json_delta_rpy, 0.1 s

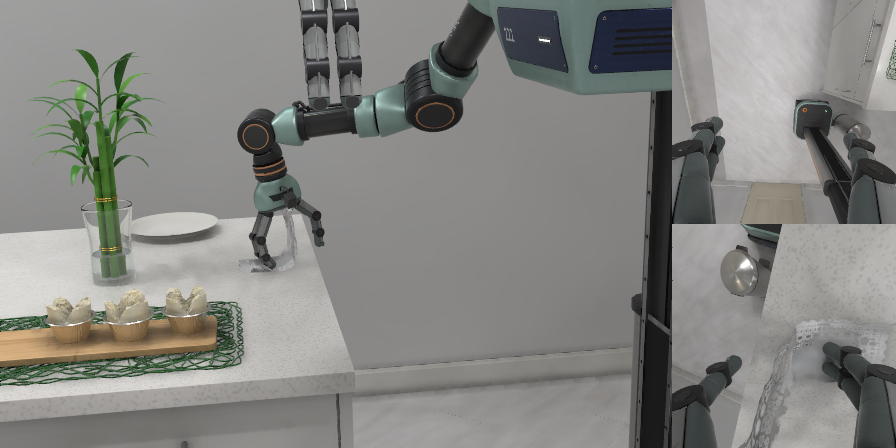R 391 -566 937, -21 -7 -98, 92 34 -22, 88, tips 0 -56 146, 12 50 146, -12 50 146. L 411 362 1343, 0 0 -100, 0 -100 0, 126, tips 0 75 145, 12 -74 147, -12 -74 147. Camera 485 1097 1415, -10 -96 -25, -99 12 -4

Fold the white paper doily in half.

{"right": {"position": {"x": 3.1, "y": 1.1, "z": -0.6}, "rotation": {"roll": -0.3, "pitch": 0.6, "yaw": 0.0}, "grip": 0.56, "thumb": {"thumb_x": 0.0, "thumb_y": 2.9, "thumb_z": 0.1}, "index": {"index_x": 0.0, "index_y": -3.4, "index_z": 0.0}, "middle": {"middle_x": 0.0, "middle_y": -3.2, "middle_z": 0.0}}}
